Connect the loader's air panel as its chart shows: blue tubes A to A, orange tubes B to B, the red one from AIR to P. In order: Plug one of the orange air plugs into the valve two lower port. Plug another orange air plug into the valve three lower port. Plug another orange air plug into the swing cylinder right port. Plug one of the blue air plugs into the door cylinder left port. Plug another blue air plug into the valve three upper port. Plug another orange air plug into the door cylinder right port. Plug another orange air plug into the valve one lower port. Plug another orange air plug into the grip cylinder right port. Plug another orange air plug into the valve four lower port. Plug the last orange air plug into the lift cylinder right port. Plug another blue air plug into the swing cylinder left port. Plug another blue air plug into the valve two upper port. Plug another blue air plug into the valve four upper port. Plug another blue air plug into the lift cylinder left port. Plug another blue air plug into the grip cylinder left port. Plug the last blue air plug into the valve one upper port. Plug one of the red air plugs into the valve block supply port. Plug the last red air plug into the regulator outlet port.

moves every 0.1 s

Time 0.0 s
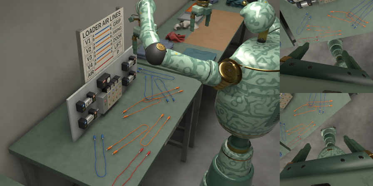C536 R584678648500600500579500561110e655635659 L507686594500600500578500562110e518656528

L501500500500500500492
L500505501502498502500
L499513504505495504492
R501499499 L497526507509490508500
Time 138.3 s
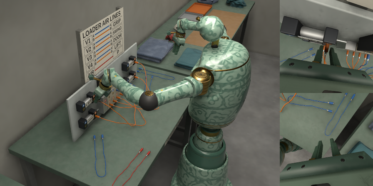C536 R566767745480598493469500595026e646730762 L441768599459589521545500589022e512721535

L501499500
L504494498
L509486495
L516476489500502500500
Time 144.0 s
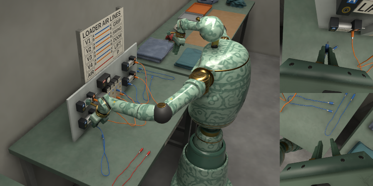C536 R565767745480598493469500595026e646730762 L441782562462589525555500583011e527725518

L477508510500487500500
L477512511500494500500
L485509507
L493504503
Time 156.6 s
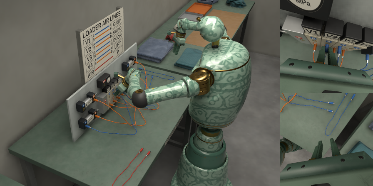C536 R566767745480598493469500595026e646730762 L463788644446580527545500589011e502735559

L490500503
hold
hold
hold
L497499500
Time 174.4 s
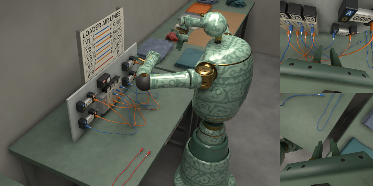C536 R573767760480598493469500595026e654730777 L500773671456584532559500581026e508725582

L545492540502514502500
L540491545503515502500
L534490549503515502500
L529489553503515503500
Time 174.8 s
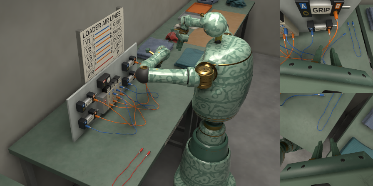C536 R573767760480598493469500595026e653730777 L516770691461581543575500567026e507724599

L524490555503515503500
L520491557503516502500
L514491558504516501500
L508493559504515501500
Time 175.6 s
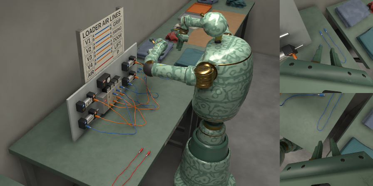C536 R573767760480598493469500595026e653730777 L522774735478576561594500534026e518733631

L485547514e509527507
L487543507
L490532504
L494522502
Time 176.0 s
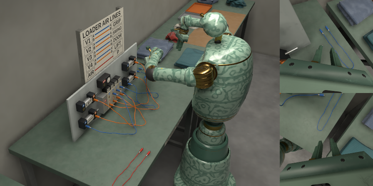C536 R573767760480598493469500595026e653730777 L518790739479576562594500533026e522743634

L496511500
hold
hold
L500500499
L500500499500500500510
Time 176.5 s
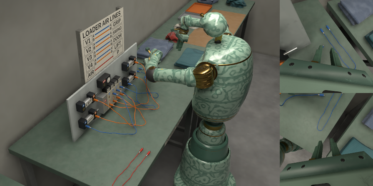C536 R573767760480598493469500595026e654730777 L517792739478576562594500534026e522744634

L498502501500497500500
L496504503500494500500
L493508505500489501500
L491513506500486501500
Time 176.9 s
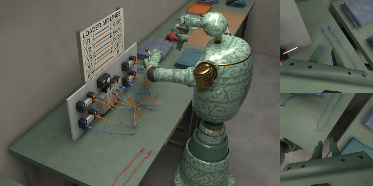C536 R573767760480598493469500595026e654730777 L515794740473576559591500542036e524746636

L490522507500486500500
L491531506500487500500
L495538503500492500500
L499539501501497501500
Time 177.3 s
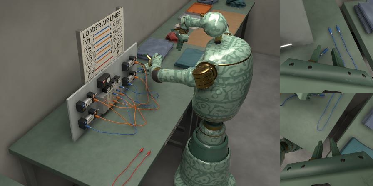C536 R573767760480598493469500595026e653730777 L511807743463576554582500557036e532751642

L500532500e512512505
L501524500e509507505
L500515499500500500500
L500510499
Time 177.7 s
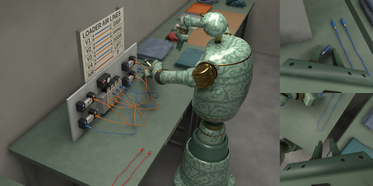C536 R573767760480598493469500595026e653730777 L511818743462575554582500557036e536756644

hold
hold
hold
L501502499500500500492
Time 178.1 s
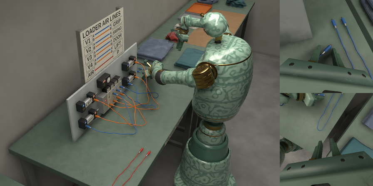C536 R573767760480598493469500595026e654730777 L511818743462575554582500557036e537756644

hold
L502502501500500499492
hold
L502502501500500499492
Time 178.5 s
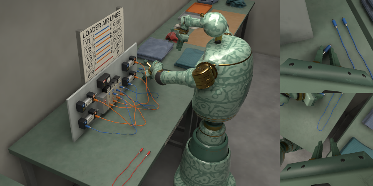C536 R573767760480598493469500595026e653730777 L511818742461575554582501558021e537756644

hold
L502502501500500499494
hold
hold
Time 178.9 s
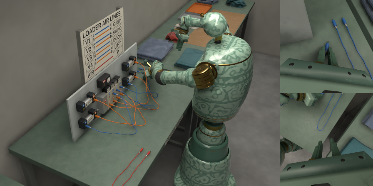C536 R573767760480598493469500595026e654730777 L511818743461575554582501558011e537756645

hold
L501502500500501499496
hold
hold
L505494495
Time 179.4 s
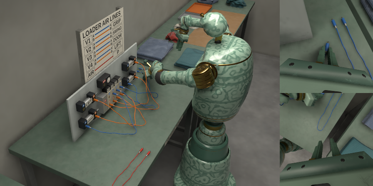C536 R573767760480598493469500595026e654730777 L511818743462575554582500557011e537756644

L509485489
L512469483
L515457480
L516447483e478479484
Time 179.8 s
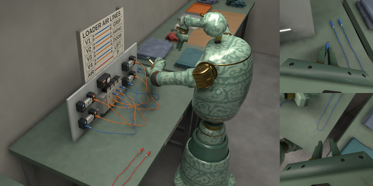C536 R573767760480598493469500595026e654730777 L516807737462575554582500557011e528754636

L517442487e482474491
L516439488e485471495
L515440486498499500500e487470496
L510445476496499498500e486469491
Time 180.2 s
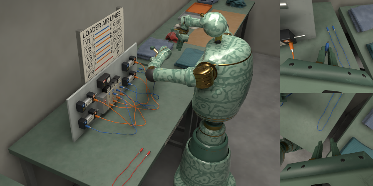C536 R573767760480598493469500595026e654730777 L523782731462575554582500557011e521742633

L506453463494498496500e483469482
L498467450492496494500e481472472
L492480441490495492500e481475464
L489487436488496491500
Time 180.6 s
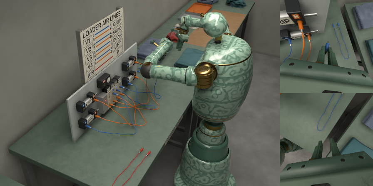C536 R573767760480598493469500595026e654730777 L523768712466583544579499561011e513731621

L488490435488496491500
L488491435488495491500
L487491435489495491500
L485491436490495493500
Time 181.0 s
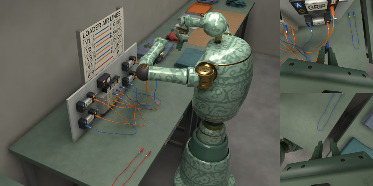C536 R573767760480598493469500595026e654730777 L517764684475592529575499566011e507722601

L482492437492495494500e499491446
L479493439495495496500
L475494440497495497500
L473494441498495499500
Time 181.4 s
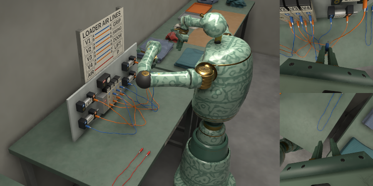C536 R573767760480598493469500595026e653731777 L508761659479596521570499572011e508720577

L473495441499495500500
L472495442499495500500
L472495442499495500500
L472495442499495500500
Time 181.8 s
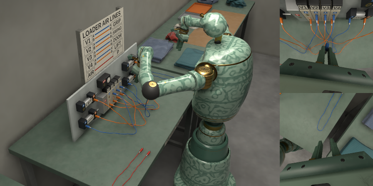C536 R573767760480598493469500595026e654731777 L496759635478596519565499576011e517721554

L472495442499495500500
L470495442500495501500
L469496443501495502500
L467497445502495504500
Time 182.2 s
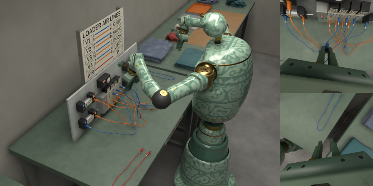C536 R573767760480598493469500595026e653731777 L483758611476595518559499581011e529722538

L464497447504495507500
L462498450505495509500
L460499451506495511500
L458499451507495512500
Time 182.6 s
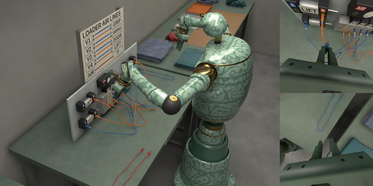C536 R573767760480598493469500595026e653731777 L467757589465591523553500585011e539723529

L457499451507495513500
L457499452507495513500
L456500455506495512500
L454501467505496511500
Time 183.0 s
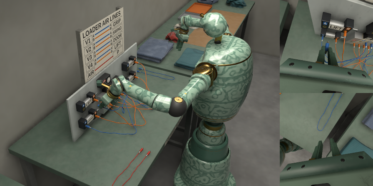C536 R573767760480598493469500595026e653731777 L449757569448581529548499588011e543723526

L454502481503497508500
L465502496502498505500
L478501505
L489500506
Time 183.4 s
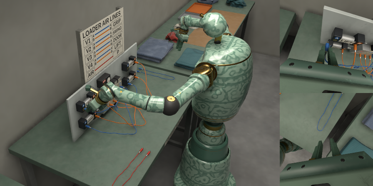C536 R573767760480598493469500595026e653731777 L434758564442575530545500589011e536725532

L495499504
hold
hold
hold
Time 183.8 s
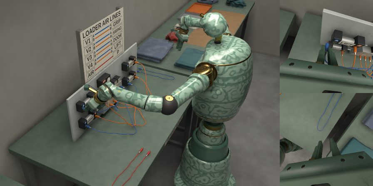C536 R573767760480598493469500595026e653731777 L432758565441575530545500589011e534725533

hold
hold
L501500501
L501500502
hold
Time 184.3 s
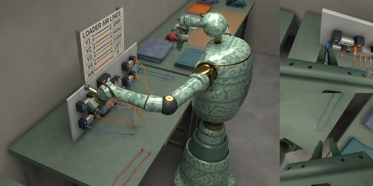C536 R573767760480598493469500595026e653731777 L432758566441575530545500589011e534725533

hold
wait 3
L502504503
L503509508
L504513511
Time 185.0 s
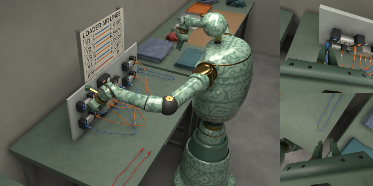C536 R573767760480598493469500595026e653731777 L433761568441575530545500589011e535726533

L504515513
L504515513
L504513512
L501509509500500499500e498498502
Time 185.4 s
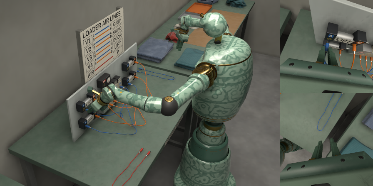C536 R573767760480598493469500595026e653731777 L434767573441575530545500589011e535727533

L498505506
L495501504
L495501503
L493499504
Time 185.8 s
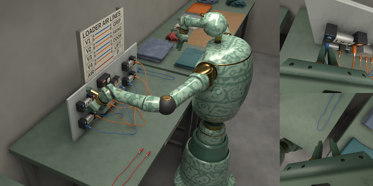C536 R573767760480598493469500595026e654730777 L432768575442576530545499589011e533726535

L492499504
L491499505
L488499506500499501500
L489499505
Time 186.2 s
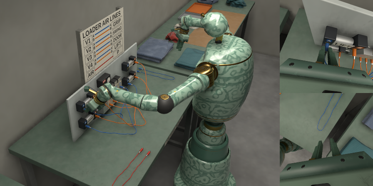C536 R574767760480598493469500595026e653730777 L430768576443577529545500589011e530727537

L491500504
hold
hold
hold
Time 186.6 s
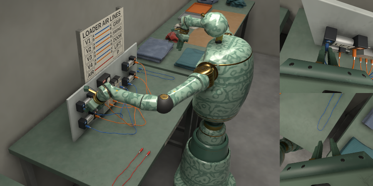C536 R574767760480598493469500595026e654730777 L430768576443577529545500589011e529727538

L498499501
L502499499
L503499499
hold
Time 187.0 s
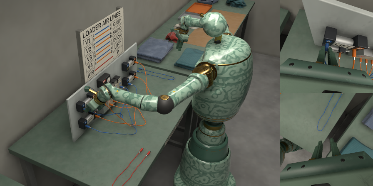C536 R573767760480598493469500595026e654730777 L430768576441576529544500590011e530727536

hold
L502499500500501500511
hold
hold
hold
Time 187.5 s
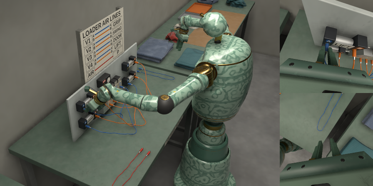C536 R573767760480598493469500595026e654730777 L430768576441575530545500589011e531727536

hold
hold
R499500499 L502498499
R493505498499503502500 L506494497
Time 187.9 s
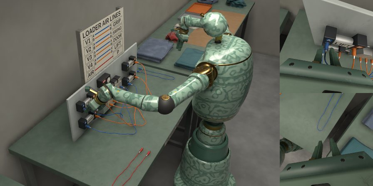C536 R573767760480598493469500595026e653730777 L431767576442576530545500589022e531727536

R486512496499508504500 L513487494
R477520493499513507500 L526480493499502499500
R468526489498518509500 L538478495498505497500
R460531488499521511500 L548486506497510494500
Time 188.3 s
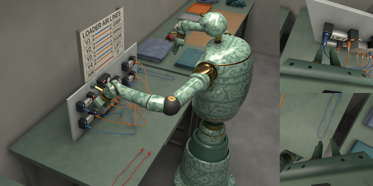C536 R564775757471596496487500599026e649736777 L441760574444577530548500588022e538724530

R456535487500523513500 L554496520495515491504
R455536487501524514500 L555504530493519490500
R455535487501524514500 L553508536492521489500
R454534488502523513500 L550510539491522489500
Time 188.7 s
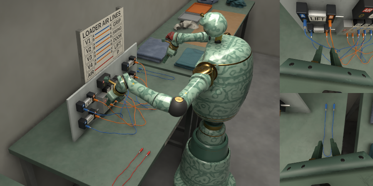C536 R545790752455589509521500598026e636750774 L464761584462586534568501574026e544722526

R453532492503520512500 L548511541490522490500
R449524502503515509500 L548511541489522490500
R447517512503510505500 L548510540489521491500
R446511520502505503500 L544508535490519493500
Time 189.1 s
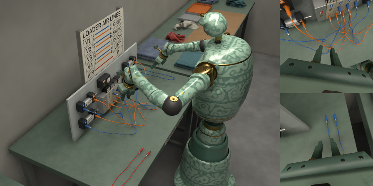C536 R523801753449583524542500591026e619762765 L484765601483594528587501549026e538724530

R448507523 L539507530491516495500
R453503523 L530505522493512496500e484498513
R459502520 L520503514495508497500e489498510
R470501515 L510501506498505498500
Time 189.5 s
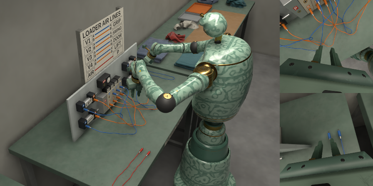C536 R503804763449582525544500590026e604761758 L496767611492598520594501533026e532724535

R480500510
R491500505
R497499502
hold
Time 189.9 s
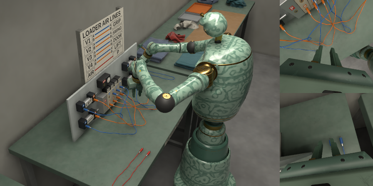C536 R498805765449582525544500590026e599760756 L497768611494598520595500531026e531724536

hold
hold
hold
R502505502
R503511503
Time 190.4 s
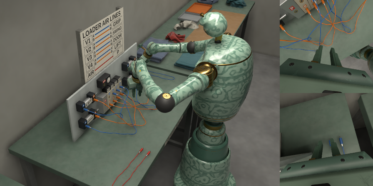C536 R498805766448582525544500590026e599760756 L497767611494598520595500531026e531724536

R504519505500499500500
R505524505
R504523504
R502518501 L501500500
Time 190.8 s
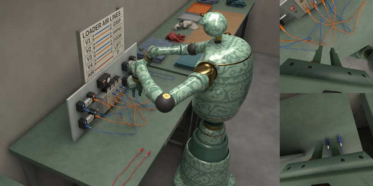C536 R500815767448582524543500590026e601763755 L497767611494598520595500531026e531724536

R501513501
R501510500
hold
R500501500
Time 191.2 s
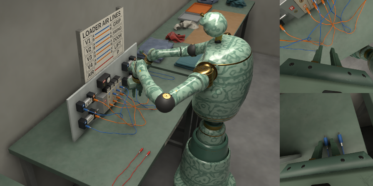C536 R500819768448582525543500590025e601765754 L497768611494598520595500531026e531724536

hold
hold
R498502501
R496504502
hold
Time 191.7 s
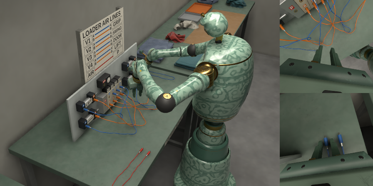C536 R500819768448582525543500590025e600765753 L498767611494598520595500531026e531724536

hold
hold
hold
R497502501
R497500501
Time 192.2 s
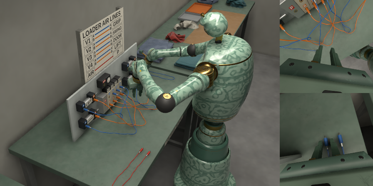C536 R500819768448582524543500590025e600765753 L498767611494598520595500531026e531724536

R499500501
R501500500
R502501500
R501502500
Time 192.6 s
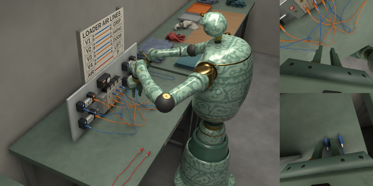C536 R499819768448582525543500590025e600765753 L497768611494598520595500531026e531724536

R501502500
hold
R501502500500500499492
hold
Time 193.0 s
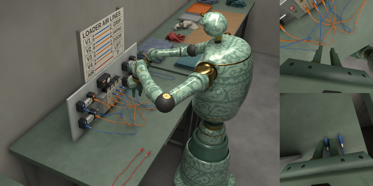C536 R499819768448582525543500591017e600765753 L497768611494598520595500531026e531724536

R501502500500500500492
R501502501500500500492
R501502501500500499494
hold
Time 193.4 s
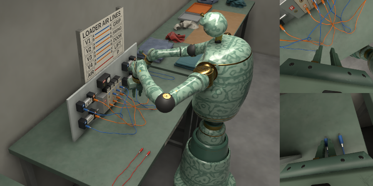C536 R499819768448582525542500591011e600765753 L497768611494598520595500531026e531724536

R501502500500500500496
R501502500500500500496
hold
hold
R501493501
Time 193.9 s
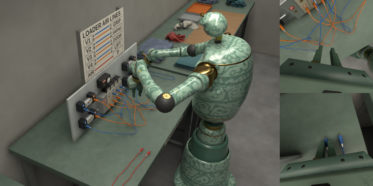C536 R499819768448582525542500591010e600765753 L497768611494598520595500531026e531724536

R502483500
R502466499
R506457497e505485515
R518455491
